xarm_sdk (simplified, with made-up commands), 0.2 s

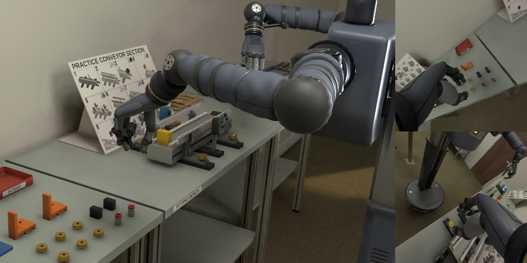R 421 -308 230, 1 -1 -100, -48 88 -1, 37, tips 15 21 124, 24 72 125, 7 73 126, -10 40 66, -22 39 60. L 391 431 222, 0 0 -100, -100 -9 0, 21, tips 15 -28 125, 24 -65 125, 6 -64 125, -10 -40 66, -21 -39 60. Base. Camera -268 1424 684, 43 -84 -33, -88 -48 7
right.set_servo_cartesian([420.7, -307.6, 230.0, -179.4, 0.5, -151.2])
right.set_gripper_position(325)
right.move_thumb(14.6, 20.8, 124.3)
right.move_index(24.0, 72.3, 125.3)
right.move_middle(6.8, 72.7, 125.5)
right.move_ring(-10.2, 40.3, 66.2)
right.move_little(-21.7, 38.7, 59.6)
left.set_servo_cartesian([390.8, 430.9, 221.9, -179.9, -0.1, -84.6])
left.set_gripper_position(188)
left.move_thumb(14.6, -28.4, 124.6)
left.move_index(23.5, -64.8, 125.3)
left.move_middle(6.1, -64.4, 125.3)
left.move_ring(-9.9, -40.0, 66.1)
left.move_little(-21.1, -38.9, 59.5)
base.move(0.0, 0.0, 0.0)

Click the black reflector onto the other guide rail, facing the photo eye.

right.set_servo_cartesian([420.4, -312.2, 231.6, -179.2, 0.2, -152.0])
right.set_gripper_position(324)
right.move_thumb(14.8, 20.1, 124.3)
right.move_index(24.0, 72.8, 125.3)
right.move_middle(6.8, 73.1, 124.8)
right.move_ring(-10.3, 40.2, 65.9)
right.move_little(-21.5, 38.7, 59.6)
left.set_servo_cartesian([391.3, 431.6, 221.3, -180.0, -0.1, -84.6])
left.set_gripper_position(186)
left.move_thumb(14.7, -28.3, 124.6)
left.move_index(23.3, -64.4, 125.2)
left.move_middle(6.1, -64.3, 125.2)
left.move_ring(-9.9, -40.5, 65.5)
left.move_little(-20.9, -38.8, 59.6)
